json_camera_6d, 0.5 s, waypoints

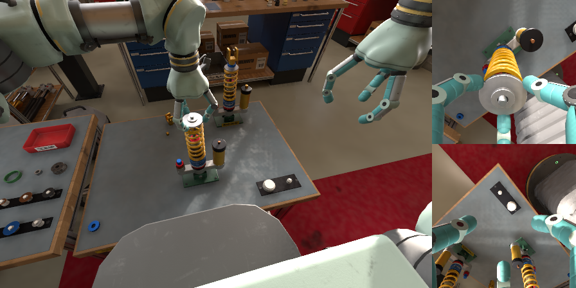R 291 -87 378, 0 64 77, -84 42 -35, 73, tips 0 -44 146, 39 22 146, -38 22 146. L -64 -70 490, 0 64 77, 100 -4 3, 53, tips 0 33 146, 31 -17 146, -30 -18 146. Base. Head -13 50. Camera 1365, 0 -64 -77
{"right": {"position": [0.291, -0.087, 0.378], "rotation": [0.548, 0.641, -0.537, -0.837, 0.420, -0.351], "gripper": 0.073, "thumb": [0.000, -0.044, 0.146], "index": [0.039, 0.022, 0.146], "middle": [-0.038, 0.022, 0.146]}, "left": {"position": [-0.064, -0.070, 0.490], "rotation": [-0.056, -0.768, 0.638, 0.998, -0.045, 0.033], "gripper": 0.053, "thumb": [0.000, 0.033, 0.146], "index": [0.031, -0.017, 0.146], "middle": [-0.030, -0.018, 0.146]}, "base": [0.000, 0.000, 0.000], "head": [-0.231, 0.872]}

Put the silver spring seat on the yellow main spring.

{"right": {"position": [0.291, -0.087, 0.378], "rotation": [0.548, 0.641, -0.537, -0.837, 0.421, -0.351], "gripper": 0.073, "thumb": [0.000, -0.045, 0.146], "index": [0.039, 0.022, 0.146], "middle": [-0.038, 0.022, 0.146]}, "left": {"position": [-0.063, -0.059, 0.501], "rotation": [-0.056, -0.768, 0.638, 0.998, -0.045, 0.033], "gripper": 0.038, "thumb": [0.000, 0.029, 0.145], "index": [0.025, -0.014, 0.145], "middle": [-0.024, -0.015, 0.145]}, "base": [0.000, 0.000, 0.000], "head": [-0.231, 0.872]}
